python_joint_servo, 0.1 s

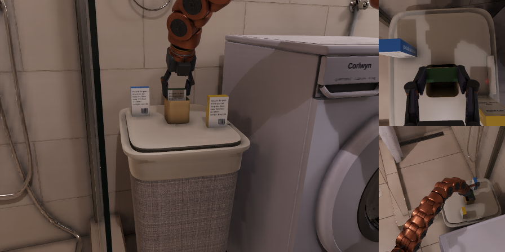R joints -36 19 -2 10 -21 20 -127, 707 401 703, 50 -5 -87, -9 -100 0, 54. Torso joints 305. Camera -131 657 893, 89 -32 -32, -33 -94 3
arm.servo_j([-0.629, 0.337, -0.041, 0.178, -0.371, 0.355, -2.219])
arm.gripper.move(0.054)
torso.move(0.305)

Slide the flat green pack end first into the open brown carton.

arm.servo_j([-0.630, 0.338, -0.041, 0.177, -0.370, 0.356, -2.220])
arm.gripper.move(0.074)
